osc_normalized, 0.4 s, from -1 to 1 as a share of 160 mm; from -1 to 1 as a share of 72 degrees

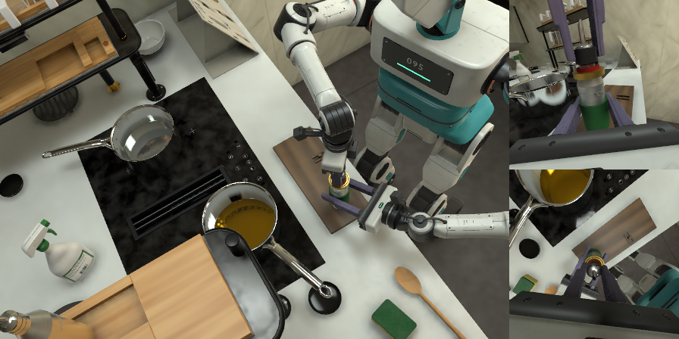R 473 16 189, 0 0 -100, -89 -46 0, 35. L 477 -6 82, 15 -97 -17, -99 -16 0, 55. Base. Camera 885 374 1281, -23 -43 -87, -68 71 -17

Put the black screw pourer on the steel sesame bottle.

[-0.002, 0.001, -0.002, 0.001, -0.001, -0.607, 1.00, 0.000, 0.000, 0.000, 0.000, 0.000, 0.000, 0.30, 0.000, 0.000, 0.000]
